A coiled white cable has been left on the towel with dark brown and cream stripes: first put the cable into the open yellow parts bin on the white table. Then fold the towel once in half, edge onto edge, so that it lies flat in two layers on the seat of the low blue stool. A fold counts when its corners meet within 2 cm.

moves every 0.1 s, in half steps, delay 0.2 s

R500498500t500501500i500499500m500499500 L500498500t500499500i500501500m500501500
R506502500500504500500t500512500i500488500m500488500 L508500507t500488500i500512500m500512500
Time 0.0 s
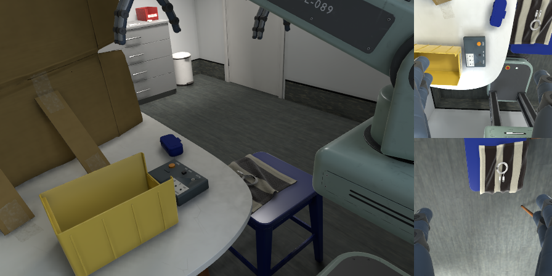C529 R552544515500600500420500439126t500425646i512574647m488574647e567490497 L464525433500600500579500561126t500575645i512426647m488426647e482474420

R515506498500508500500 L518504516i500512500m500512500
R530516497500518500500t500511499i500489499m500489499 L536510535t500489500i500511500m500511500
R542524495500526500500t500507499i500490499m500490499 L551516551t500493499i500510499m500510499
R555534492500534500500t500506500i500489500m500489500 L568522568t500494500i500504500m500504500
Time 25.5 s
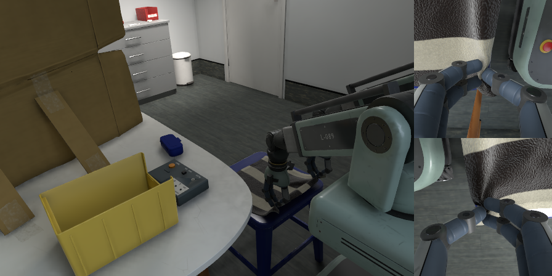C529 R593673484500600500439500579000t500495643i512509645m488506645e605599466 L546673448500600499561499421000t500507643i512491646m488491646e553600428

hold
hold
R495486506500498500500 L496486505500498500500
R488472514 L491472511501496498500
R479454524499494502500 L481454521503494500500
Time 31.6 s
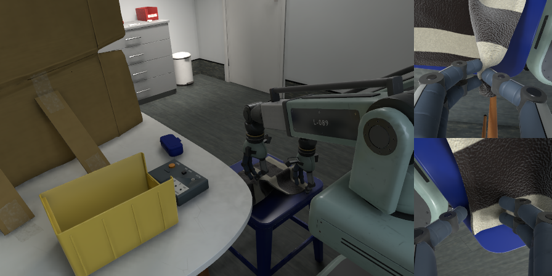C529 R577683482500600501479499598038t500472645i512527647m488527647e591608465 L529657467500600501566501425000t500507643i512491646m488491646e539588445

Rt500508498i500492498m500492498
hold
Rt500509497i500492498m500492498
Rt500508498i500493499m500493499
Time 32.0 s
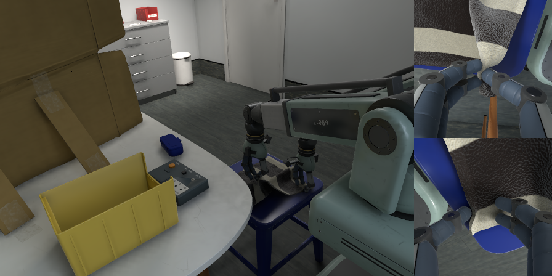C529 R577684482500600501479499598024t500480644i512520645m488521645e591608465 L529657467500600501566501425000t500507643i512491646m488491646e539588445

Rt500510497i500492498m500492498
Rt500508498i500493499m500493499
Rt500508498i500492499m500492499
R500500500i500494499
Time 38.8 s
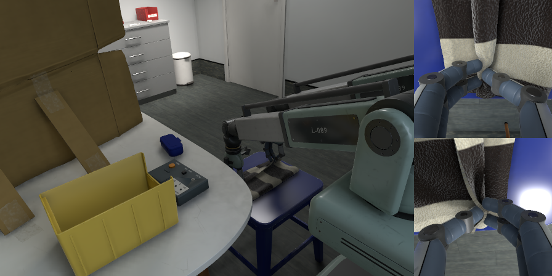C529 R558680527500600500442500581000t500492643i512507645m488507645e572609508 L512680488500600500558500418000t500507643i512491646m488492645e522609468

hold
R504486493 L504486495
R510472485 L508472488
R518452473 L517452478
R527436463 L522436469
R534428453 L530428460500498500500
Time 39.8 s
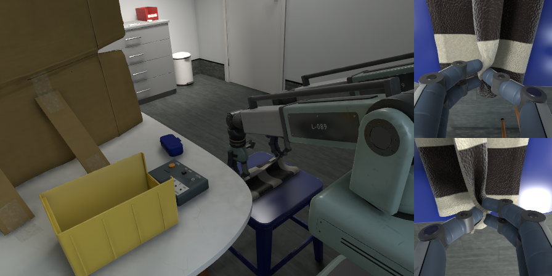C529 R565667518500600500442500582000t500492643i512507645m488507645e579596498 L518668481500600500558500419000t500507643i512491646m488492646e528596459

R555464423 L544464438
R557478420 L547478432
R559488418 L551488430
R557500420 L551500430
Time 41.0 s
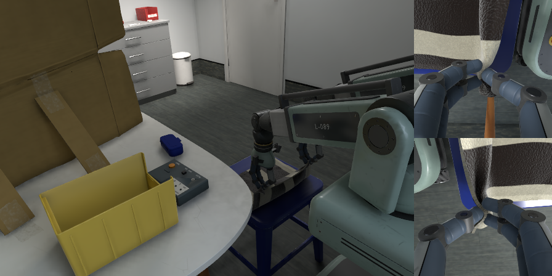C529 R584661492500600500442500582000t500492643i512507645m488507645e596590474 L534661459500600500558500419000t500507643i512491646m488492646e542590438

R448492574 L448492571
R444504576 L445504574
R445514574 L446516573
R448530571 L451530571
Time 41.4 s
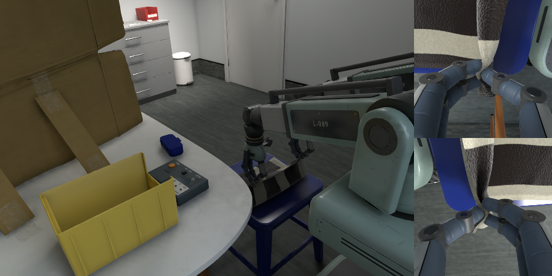C529 R576659502500600500442500582000t500492643i512507645m488507645e589590484 L527659469500600500558500419000t500507643i512491646m488492646e535590449

R452544567 L453544565
R458558559 L460558558
R462566552 L464566550
R469570544 L469572542
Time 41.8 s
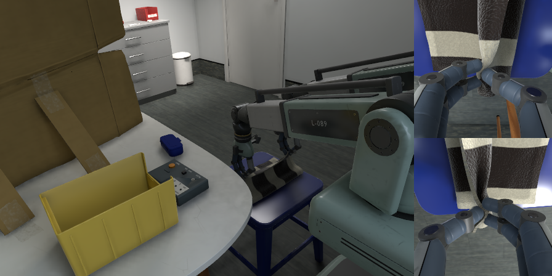C529 R568664513500600500442500582000t500492643i512507645m488507645e580596495 L519664480500600499558499419000t500507643i512491646m488492646e528596460

R473570537 L474570536
R481560528 L479560527
R486546519 L486546519503500500500
R492528512 L492526512
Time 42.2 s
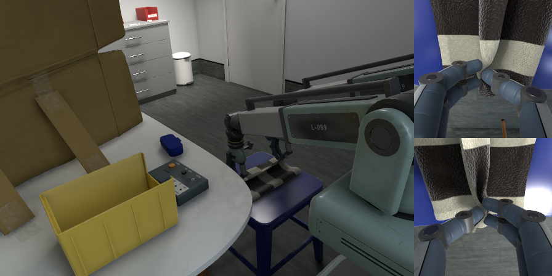C529 R563676521500600500442500582000t500492643i512507645m488507645e576606502 L514676486500600499558499419000t500507643i512491646m488492646e523606466

hold
hold
hold
hold
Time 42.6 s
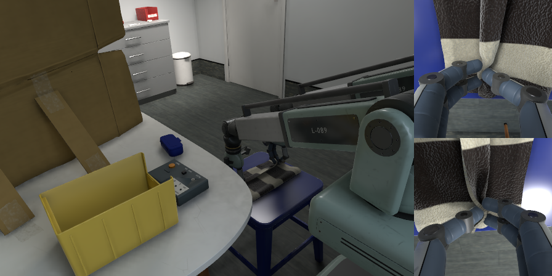C529 R561680523500600500442500582000t500492643i512507645m488507645e575609504 L512680488500600500558500419000t500507643i512491646m488492646e522609468

Rt500506497i500495498m500495498 Lt500494498i500505498m500505498
Rt500499500i500501500m500502500 Lt500501500i500499500m500499500
Rt500492502i500508501m500508501 Lt500509502i500493501m500493501
Rt500489502i500511501m500511501 Lt500512502i500491501m500491501
Rt500489502i500510501m500510501 Lt500511502i500492501m500491501
Rt500494501i500506501 Lm500495500
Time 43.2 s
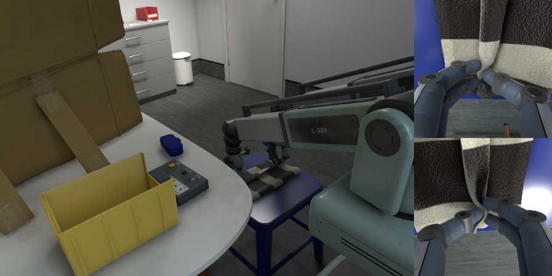C529 R561680523500600500442500582006t500488644i512511646m488511646e575609504 L512680489500600501558500419006t500511644i512488646m488488646e522609467

Rt500498500i500502500m500502500 Lt500502500m500498500
hold
R497496503t500491500i500510500m500509500 L499496502t500509500i500490500m500490500
R495494506503500500500 L495494506502500501500
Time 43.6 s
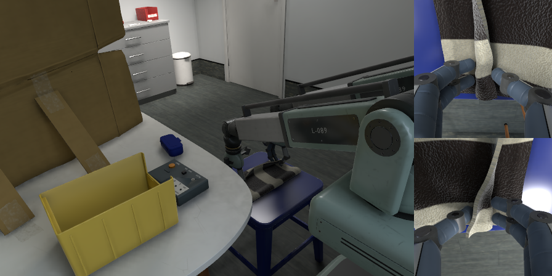C529 R561681523500600500442500582021t500480646i512518647m488519647e575609504 L512680489500600501558500419021t500520646i512482647m488482647e522609467

R491490513506500502500t500492500 L491490513505500504500t500508500
R486484519507500504500 L486486519506500505500
R480476525510500506500 L482476527509500508500
R478466531512500508500 L478466531511500509500
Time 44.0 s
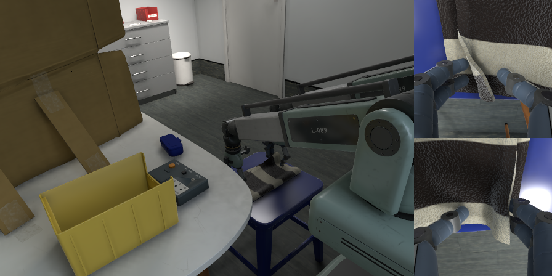C529 R561680524499600502442498582038t500472646i512527647m488527647e574608504 L511680490499600502558502419038t500528646i512473647m488473647e522608468

R479452530512500508500 L478452531511502509500
R482436527511498509500 L480436525512502508500
R490420515508500507500 L491420513
R501408498 L501408498
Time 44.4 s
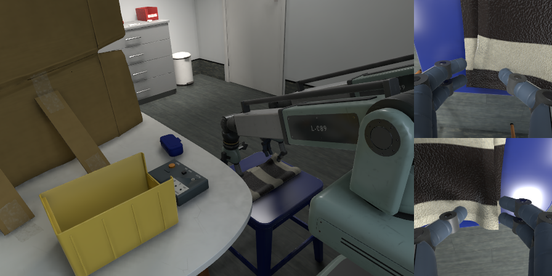C529 R557674529495600507442491581040t500471646i512528647m488528647e573603505 L508674495495600507558509419040t500529646i512472647m488472647e521603469

R513404482500500500500 L512404484500500500500
R521408470497500497500 L519408472496500499500
R523416467494500495500 L523416467494500498500
R522424466494500495500 L523424467493500496500
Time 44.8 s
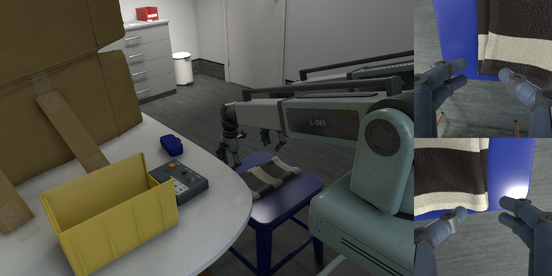C529 R557661529493599510442488581040t500471646i512528647m488528647e575591502 L508660494493599509557512419040t500529646i512472647m488472647e523591466

R519434469494500495500 L521434470494500495500
R518444473495500496500 L518444473
R516454479495500496500 L514454478495500496500
R512464484 L510464482
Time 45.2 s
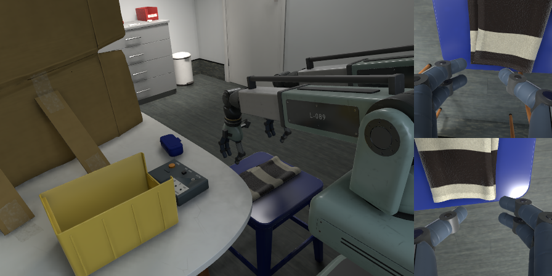C529 R561649523496600507442492581040t500471646i512528647m488528647e578581499 L512649489495600506557508419040t500529646i512472647m488472647e525581463

R508474488496500499500 L508474488
hold
hold
hold
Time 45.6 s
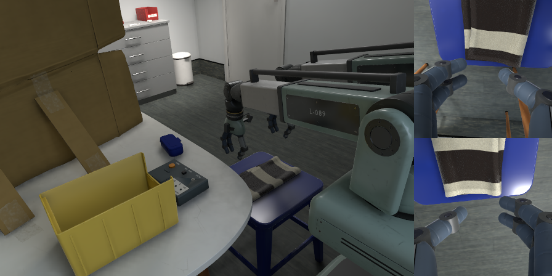C529 R563643521497600505442494581040t500471646i512528647m488528647e579577498 L514643487497600505558506418040t500529646i512472647m488472647e526577461

hold
hold
hold
hold
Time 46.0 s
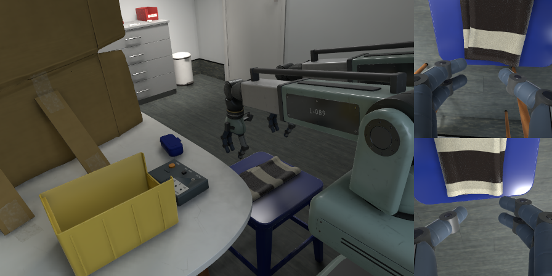C529 R563643521497600504442495581040t500471646i512528647m488528647e579577498 L514643486497600505558506418040t500529646i512472647m488472647e526577461

hold
hold
hold
hold
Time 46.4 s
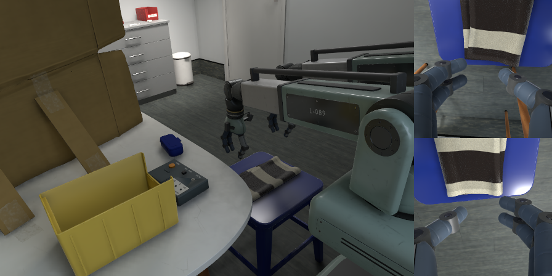C529 R563643521497600504442495581040t500471646i512528647m488528647e579577498 L514643486497600505558506418040t500529646i512472647m488472647e526577461

hold
hold
hold
hold
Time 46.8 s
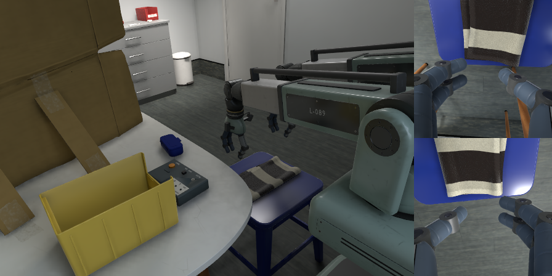C529 R563643521497600504442495581040t500471646i512528647m488528647e579577498 L514643486497600505558506418040t500529646i512472647m488472647e526577461

done
